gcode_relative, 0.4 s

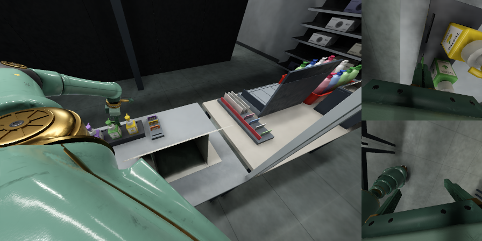R 200 -583 439, 0 0 -100, 0 -100 0, 110. L 228 641 96, -23 12 -97, -50 -87 1, 3. Base. Head 39 49. Camera 105 50 637, 51 42 -75, 63 -77 0

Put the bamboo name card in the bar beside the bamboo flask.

T2 G91 G1 X0.9 Y-0.1 Z-6.8 A2.1 B2.6 C-0.4 S0.0
